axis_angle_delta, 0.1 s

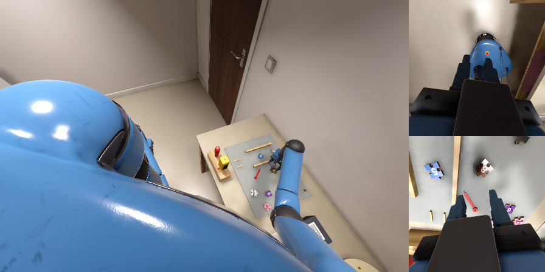R 557 -159 111, -1 0 -100, -31 -95 0, 44. L 219 471 188, 0 0 -100, 64 -77 0, 26. Base. Camera 88 35 930, 45 27 -85, 52 -86 0

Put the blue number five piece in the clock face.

right position: 0.0 0.0 -2.2; rotation: 0.25 -0.97 0.02 0.3
left position: 0.0 0.0 0.0
base: 0.0 0.0 0.0
